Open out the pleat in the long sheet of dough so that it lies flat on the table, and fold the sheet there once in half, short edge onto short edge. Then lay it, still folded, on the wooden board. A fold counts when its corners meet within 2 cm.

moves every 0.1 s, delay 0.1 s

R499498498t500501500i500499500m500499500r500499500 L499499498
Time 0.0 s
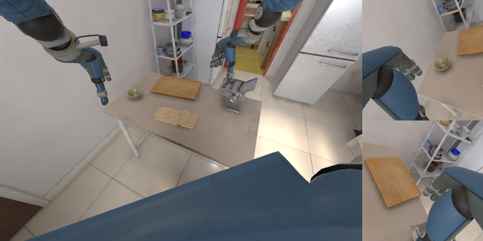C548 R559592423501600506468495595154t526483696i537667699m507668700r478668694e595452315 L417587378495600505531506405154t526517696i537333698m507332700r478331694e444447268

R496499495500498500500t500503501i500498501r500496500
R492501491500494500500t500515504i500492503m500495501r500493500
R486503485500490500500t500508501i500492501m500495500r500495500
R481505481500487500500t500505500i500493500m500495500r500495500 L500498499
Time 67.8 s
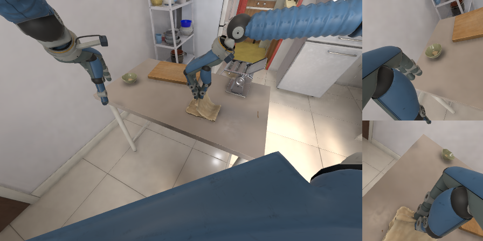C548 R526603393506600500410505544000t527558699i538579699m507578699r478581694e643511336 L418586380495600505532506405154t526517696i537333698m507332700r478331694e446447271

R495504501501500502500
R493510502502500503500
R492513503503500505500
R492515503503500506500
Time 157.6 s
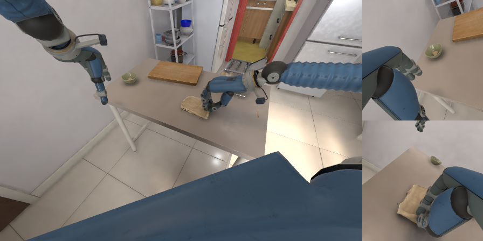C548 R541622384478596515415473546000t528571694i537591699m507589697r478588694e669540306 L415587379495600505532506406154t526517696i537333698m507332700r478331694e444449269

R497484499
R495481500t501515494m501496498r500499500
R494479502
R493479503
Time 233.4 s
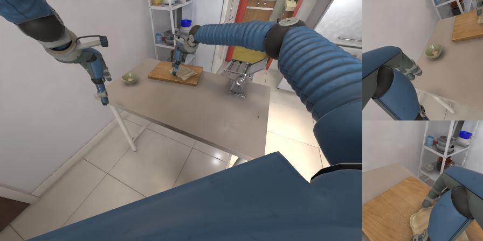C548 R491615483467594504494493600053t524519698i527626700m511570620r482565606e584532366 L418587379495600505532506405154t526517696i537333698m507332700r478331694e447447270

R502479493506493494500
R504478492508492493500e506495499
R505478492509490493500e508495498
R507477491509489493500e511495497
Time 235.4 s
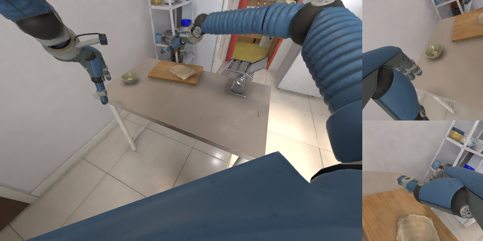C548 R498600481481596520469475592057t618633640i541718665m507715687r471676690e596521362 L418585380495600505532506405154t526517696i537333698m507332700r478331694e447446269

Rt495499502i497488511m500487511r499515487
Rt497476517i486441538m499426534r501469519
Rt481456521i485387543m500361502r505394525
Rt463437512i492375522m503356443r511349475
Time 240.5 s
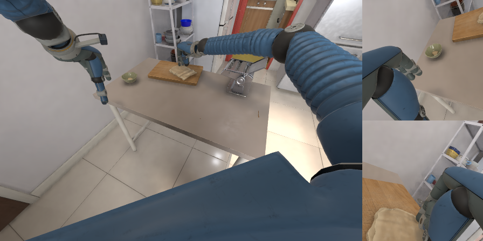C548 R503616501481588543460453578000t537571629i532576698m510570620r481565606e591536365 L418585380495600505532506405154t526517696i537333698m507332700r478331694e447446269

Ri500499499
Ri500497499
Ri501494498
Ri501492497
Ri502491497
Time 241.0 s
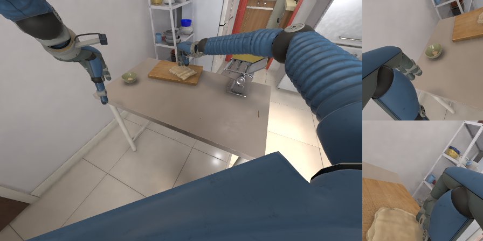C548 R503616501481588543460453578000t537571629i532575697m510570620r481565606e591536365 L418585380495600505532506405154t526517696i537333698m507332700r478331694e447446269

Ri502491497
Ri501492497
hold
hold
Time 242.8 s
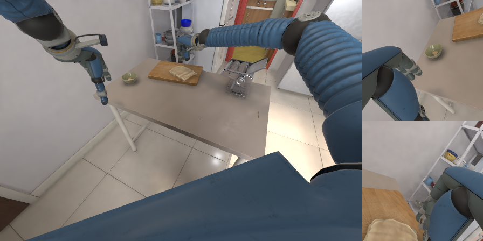C548 R504604497483589543459454579000t537571629i532577698m510570620r481565606e595529364 L418586379495600505532506405154t526517696i537333698m507332700r478331694e447446270

R504465461493501497500
R504465455492501496500
R507467450491502495500
R508471447490502495500e517473489
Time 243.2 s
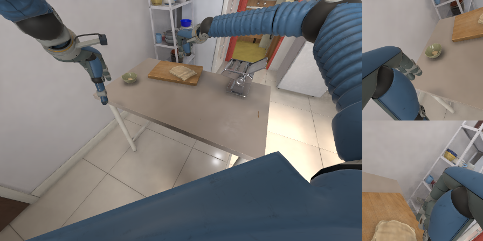C548 R505594485485591538460459582000t537571629i532578699m510570620r481565606e602518360 L418586379496600505532506405154t526517696i537333698m507332700r478331694e447446269

R508475446489502495500e516477489
R507479446489501495500
R506482447489500495500
R506484447490500495500
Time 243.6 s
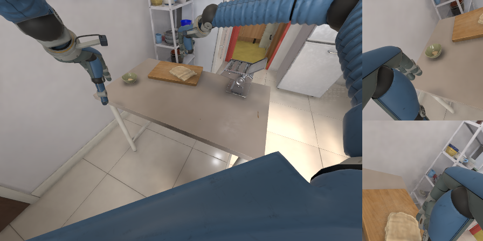C548 R508587469490595530460469586000t537571629i532578699m510570620r481565606e610510355 L418586380496600505532506405154t526517696i537333698m507332700r478331694e446447270

R506485449491500496500e512486490
R507486450491500496500e511489490
R507489454492501497500e510492492
R506491457492500497500e508492493
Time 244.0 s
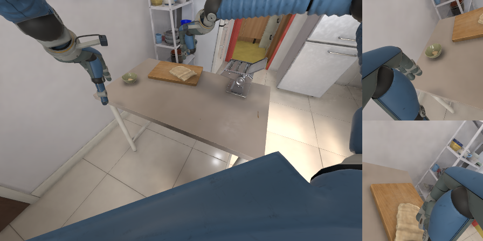C548 R511582453494597523460476589000t537571629i532578699m510570620r481565606e617504351 L418586380496600505532506405154t526517696i537333698m507332700r478331694e446447270

R504492461493500497500e506493494
R503494466494500497500
R502496476
hold
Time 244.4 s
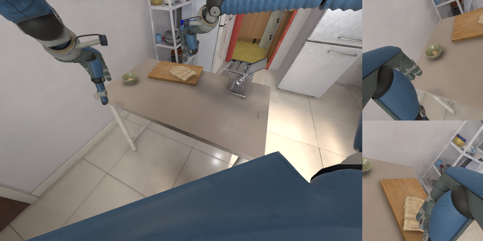C548 R512580441496598518460482590000t537571629i532578699m510570620r481565606e621501347 L418586380496600505532506405154t526517696i537333698m507332700r478331694e446447270

hold
hold
hold
hold
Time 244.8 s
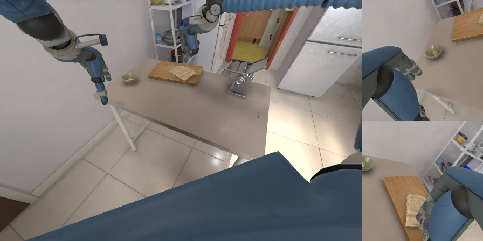C548 R513580439497599516460484590000t537571629i532578699m510570620r481565606e622500347 L418586380495600505532506405154t526517696i537333698m507332700r478331694e447447270

hold
R498501505501499501500
R496505512503499501500
R495508520504499502500
R494510525506499503500
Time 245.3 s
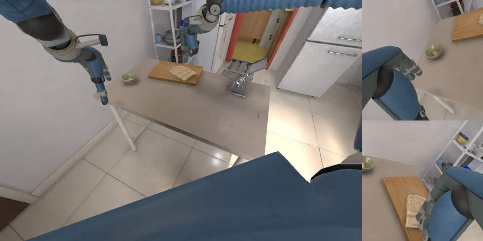C548 R512580440496599516459484590000t537571629i532578699m510570620r481565606e621500347 L418586380495600505532506405154t526517696i537333698m507332700r478331694e447447270

R493511529507499503500
R493514531508498504500e490520513
R492517534509498504500e489523514
R492519535509498504500e488526515
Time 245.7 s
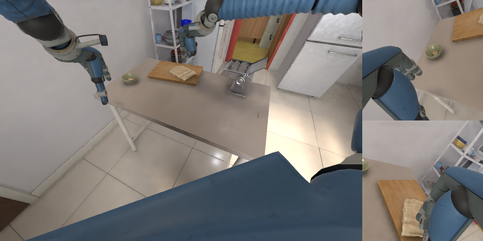C548 R510584450494597522458478588000t537571629i532578699m510570620r481565606e618503350 L418586380495600505532506405154t526517696i537333698m507332700r478331694e447447270

R491521536510498504500
R491522537510498505500
R489522537510498505500
R488523537510498505500
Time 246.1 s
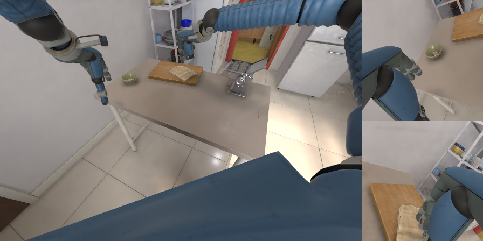C548 R507592462489595529457469585000t537571629i532578699m510570620r481565606e615510354 L418586380495600505532506405154t526517696i537333698m507332700r478331694e447447270

R488524536510498505500
R488525535510498505500
R489525533509498505500
R490524530508499504500
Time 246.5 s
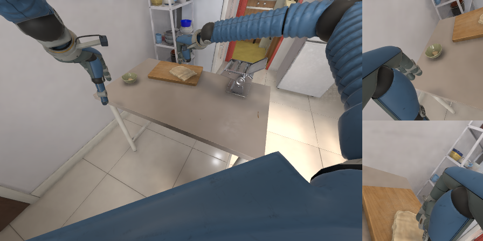C548 R504600475484592537457460581000t537571629i532578699m510570620r481565606e609518358 L418586380495600505532506405154t526517696i537333698m507332700r478331694e447447270

R491523526506499503500
R491523521
R492521516
R492519511
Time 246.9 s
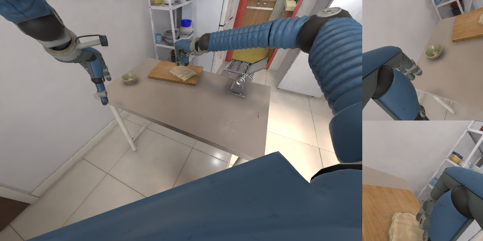C548 R500608484481589541456455578000t537571629i532578699m510570620r481565606e603527361 L418586380495600505532506405154t526517696i537333698m507332700r478331694e447447270

R495512506
R497506502
hold
hold
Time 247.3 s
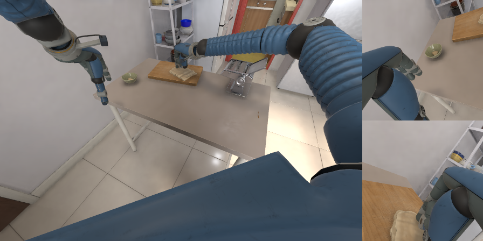C548 R499614487480588542457454577000t537571629i532578699m510570620r481565606e600532363 L418586379495600505532506405154t526517696i537333698m507332700r478331694e447446270

hold
hold
hold
R499499498
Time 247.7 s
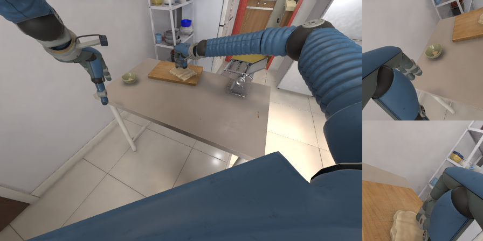C548 R498614488480588543457453577000t537571629i532578699m510570620r481565606e600533363 L418586380495600505532506405154t526517696i537333698m507332700r478331694e447446270

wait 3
R499502499
R499505499
R499507499
R499507499
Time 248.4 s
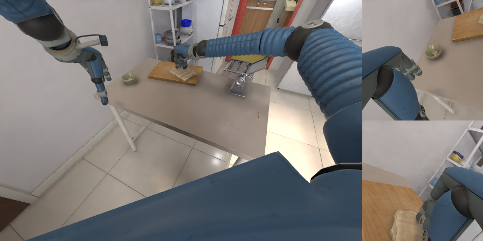C548 R498615488480588543457453577000t537571629i532578699m510570620r481565606e600533363 L418586380495600505532506405154t526517696i537333698m507332700r478331694e447447270

R499504500
R498502500
R497501501
R496501502
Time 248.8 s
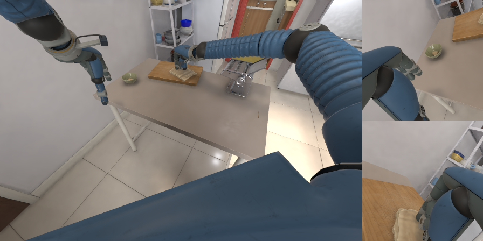C548 R498617488480588543457453577000t537570629i532577698m510570620r481565606e599535363 L418586380495600505532506405154t526517696i537333698m507332700r478331694e447447270

R496500503
R495500504i499501500
R495500504
R494500505
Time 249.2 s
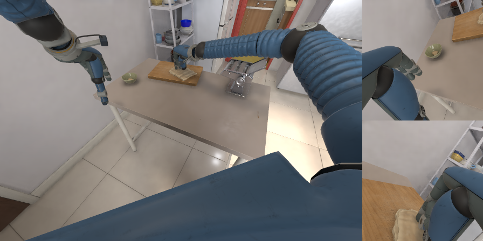C548 R497617489480588543457453577000t537570629i532576698m510570620r481565606e597535364 L418586380495600505532506405154t526517696i537333698m507332700r478331694e447447270

R493500505
R492500505i499502501
R493500505
R493500505
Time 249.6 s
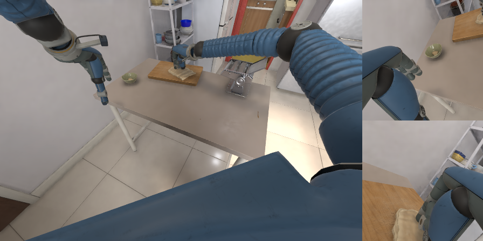C548 R495617492480588542457453577000t536570629i532576698m510570620r481565606e594534365 L418586380495600505532506405154t526517696i537333698m507332700r478331694e447447270

R492500505
R492500505i499501500
R493500504
R494500503i499504502
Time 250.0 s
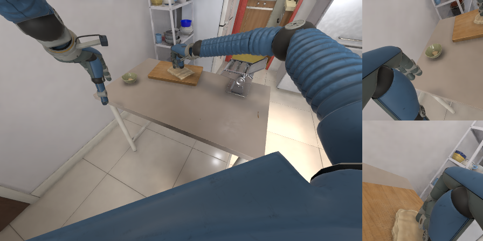C548 R493617494480588542457453577000t537570629i532575698m510570620r481565606e590534365 L418586380495600505532506405154t526517696i537333698m507332700r478331694e447447270

R496500501i499504502
R497500500i499505502
R498498500
R499494499
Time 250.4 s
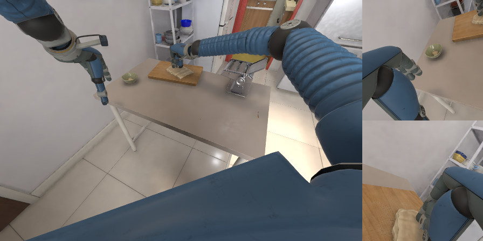C548 R492617495480588543457453577000t537571629i532576698m510570620r481565606e587533366 L418586380495600505532506405154t526517696i537333698m507332700r478331694e447447270

R499489498
R500485497
R500486496i500499500
hold
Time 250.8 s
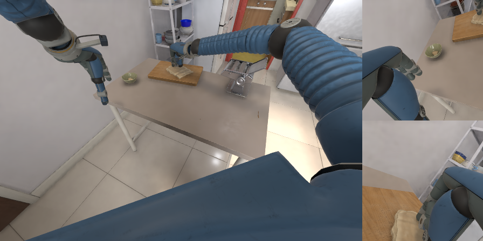C548 R491615495480588543457453577000t537571629i531579699m510570620r481565606e587532365 L418586380495600505532506405154t526517696i537333698m507332700r478331694e447446270

Ri500498499
R499499497
hold
Ri500499500
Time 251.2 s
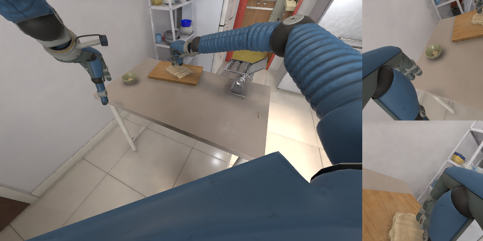C548 R491612495480588543457453577000t537571629i532577698m510570620r481565606e587530365 L418586380495600505532506405154t526517696i537333698m507332700r478331694e447446270

R500493495
R501485492499501499500i500499500
R503475488i500499500
R504467484498501499500i500499500
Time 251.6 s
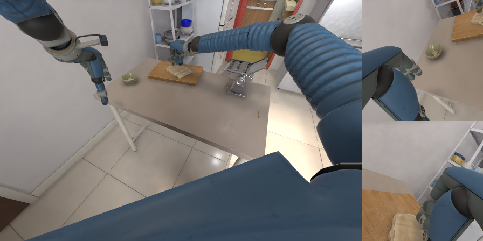C548 R491611495480588543457453577000t537571629i532577699m510570620r481565606e588530365 L418586379495600505532506405154t526517696i537333698m507332700r478331694e447446270

R506464479497501498500
R508465473495502497500
R509466466494502497500
R511466460492502496500
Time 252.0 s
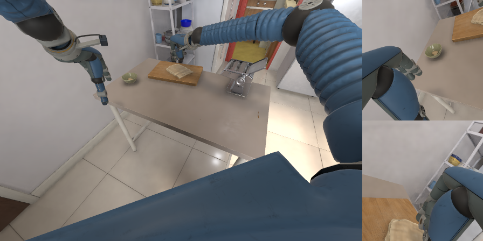C548 R493601490482589542458454579000t537570629i532577698m510570620r481565606e592520363 L418586379495600505532506405154t526517696i537333698m507332700r478331694e447446270

R513466454491503496500e518466487
R514467448490503495500
R516470444490503495500
R516473444489502495500
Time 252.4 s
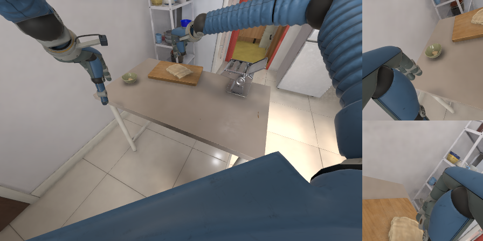C548 R497590477486592536460461583000t537570629i532577698m510570620r481565606e600509358 L418586380496600505532506405154t526517696i537333698m507332700r478331694e447447270

R516477445489501495500
R515481447489501495500e516480486
R515485448490500495500e516485487
R516487449491500495500e517488487
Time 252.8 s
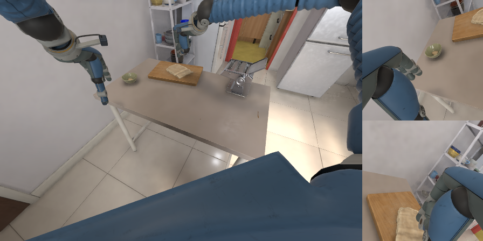C548 R503582460490595529461470587000t537570629i532577698m510570620r481565606e609499352 L418586380496600505532506405154t526517696i537333698m507332700r478331694e447447270

R516490451491500495500e516489488
R515492454492500496500e514491489
R512494458492500496500e511493491
R510496463493500497500
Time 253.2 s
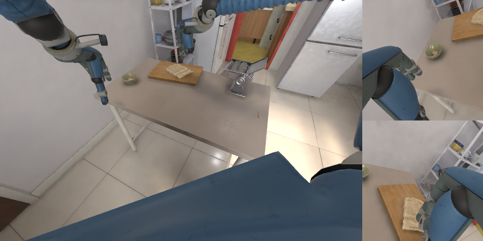C548 R508579444494597522460477589000t537570629i532577698m510570620r481565606e617494347 L418586380496600505532506405154t526517696i537333698m507332700r478331694e447447270

R507497471494500497500
R504497482
hold
hold
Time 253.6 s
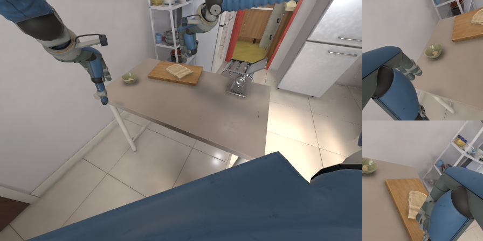C548 R511578435496598517460483590000t537570629i532577698m510570620r481565606e620492344 L418586380495600505532506405154t526517696i537333698m507332700r478331694e447447270

R500499498
hold
hold
hold
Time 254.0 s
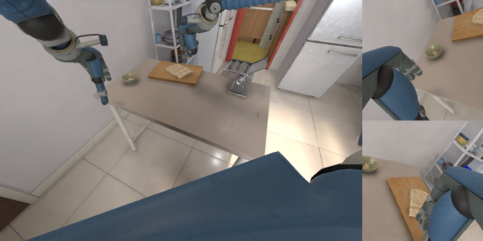C548 R511578434497599515460485590000t537570629i532577698m510570620r481565606e620492344 L418586380495600505532506405154t526517696i537333698m507332700r478331694e447447270

Rt500501503i499505501
Rt499498527i499519505m499502517r500498508
Rt495472560i498557507m498517549r499504541
Rt490428564i499575501m497562572r497535576
Rt492422539i505560497m498592558r496588575
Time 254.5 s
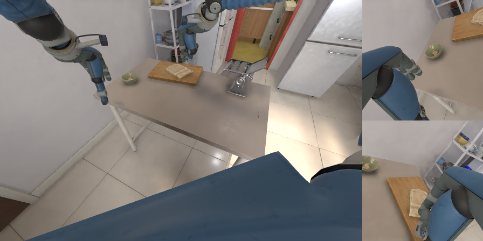C548 R511578434497599515460485590012t533558675i530614705m509577656r481563634e620492344 L418586380495600505532506405154t526517696i537333698m507332700r478331694e447447270

Rt496444509i507537493m499578527r498590544
Rt499474497i506519495m500537505
Rm500512499r501524498
Rr500514498
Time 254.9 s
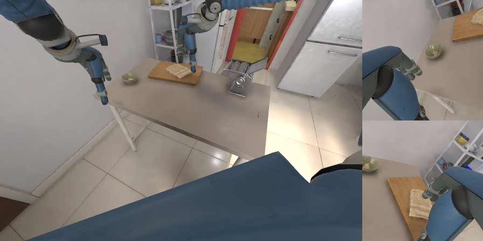C548 R511578434497599515460485590150t527485697i536659701m507664700r478657696e620492344 L418586380495600505532506405154t526517696i537333698m507332700r478331694e447447270

hold
hold
hold
hold
